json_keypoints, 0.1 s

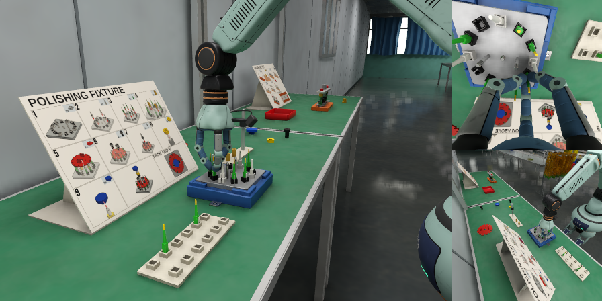R 515 -46 81, 0 6 -100, 41 91 6, 4, tips 0 -8 146, 10 4 147, -10 4 147. Base. Camera 174 649 347, 39 -88 -29, -91 -41 0
{"arm": {"points": [514.1, -53.3, 200.3, 509.7, -56.4, 79.8, 519.4, -34.7, 81.3], "thumb": [0.0, -8.1, 146.5], "index": [10.4, 3.9, 147.0], "middle": [-9.8, 3.8, 147.1]}, "base": [0.0, 0.0, 0.000]}

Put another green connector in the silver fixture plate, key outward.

{"arm": {"points": [514.2, -52.6, 212.9, 507.0, -61.9, 92.0, 522.3, -27.8, 94.2], "thumb": [0.0, -16.6, 146.6], "index": [15.5, 7.9, 146.5], "middle": [-15.5, 7.7, 146.4]}}
